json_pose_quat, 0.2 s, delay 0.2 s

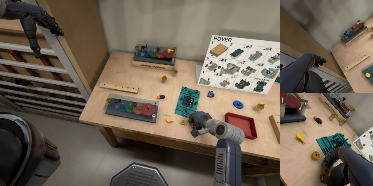R 415 -206 15, 0 0 -100, 94 34 0, 17, tips 15 30 124, 24 61 125, 7 63 125, -10 43 56, -22 42 51. L 406 374 434, 0 0 -100, -100 0 0, 96, tips 15 12 123, 21 -106 124, 4 -106 125, -13 -107 122, -28 -104 102. Base. Head 12 55. Camera 103 16 685, 56 12 -82, 21 -98 0
{"right": {"position": [0.415, -0.206, 0.015], "rotation": [0.001, -0.573, -0.820, 0.000], "gripper": 0.017, "thumb": [0.015, 0.030, 0.124], "index": [0.024, 0.061, 0.125], "middle": [0.007, 0.063, 0.125], "ring": [-0.010, 0.043, 0.056], "little": [-0.022, 0.042, 0.051]}, "left": {"position": [0.406, 0.374, 0.434], "rotation": [0.002, 0.707, -0.707, 0.000], "gripper": 0.096, "thumb": [0.015, 0.012, 0.123], "index": [0.021, -0.106, 0.124], "middle": [0.004, -0.106, 0.125], "ring": [-0.013, -0.107, 0.122], "little": [-0.028, -0.104, 0.102]}, "base": [0.000, 0.000, 0.000], "head": [0.209, 0.961]}

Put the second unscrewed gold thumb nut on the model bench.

{"right": {"position": [0.415, -0.207, 0.015], "thumb": [0.015, 0.029, 0.124], "index": [0.024, 0.063, 0.125], "middle": [0.007, 0.064, 0.125], "ring": [-0.010, 0.042, 0.056], "little": [-0.021, 0.042, 0.051]}, "head": [0.208, 0.959]}
